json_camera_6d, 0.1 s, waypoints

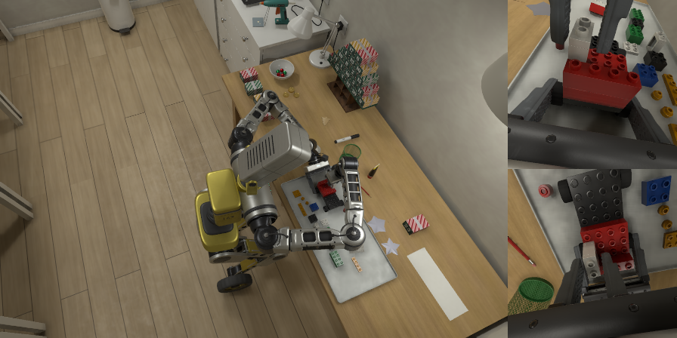R 355 59 1531, -7 37 93, -92 33 -20, 26. L 325 87 1596, 33 94 1, -93 32 -19, 89. Base. Camera 1454, 2 -48 -88
{"right": {"position": [0.355, 0.059, 1.531], "rotation": [0.377, 0.871, -0.315, -0.923, 0.326, -0.203], "gripper": 0.026}, "left": {"position": [0.325, 0.087, 1.596], "rotation": [0.186, -0.055, -0.981, -0.926, 0.324, -0.194], "gripper": 0.089}, "base": [0.000, 0.000, 0.000]}

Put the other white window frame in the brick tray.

{"right": {"position": [0.355, 0.060, 1.534], "rotation": [0.377, 0.872, -0.312, -0.924, 0.329, -0.196], "gripper": 0.026}, "left": {"position": [0.326, 0.086, 1.596], "rotation": [0.188, -0.057, -0.981, -0.926, 0.324, -0.196], "gripper": 0.079}, "base": [0.000, 0.000, 0.000]}
